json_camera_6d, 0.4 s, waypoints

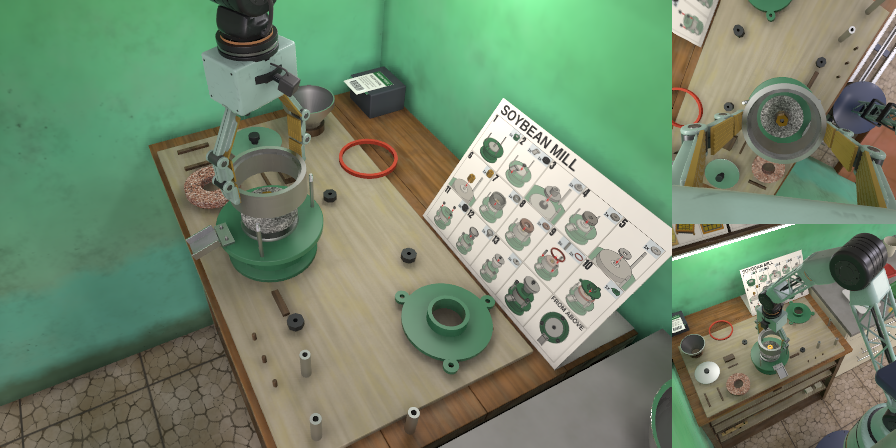R -125 -90 943, 1 71 70, -68 52 -51, 143. Base. Camera 835, 0 -70 -72
{"arm": {"position": [-0.125, -0.090, 0.943], "rotation": [0.733, 0.473, -0.490, -0.680, 0.523, -0.514], "gripper": 0.143}, "base": [0.000, 0.000, 0.000]}

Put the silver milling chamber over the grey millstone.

{"arm": {"position": [-0.132, -0.073, 0.977], "rotation": [0.739, 0.481, -0.471, -0.673, 0.531, -0.514], "gripper": 0.130}, "base": [0.000, 0.000, 0.000]}
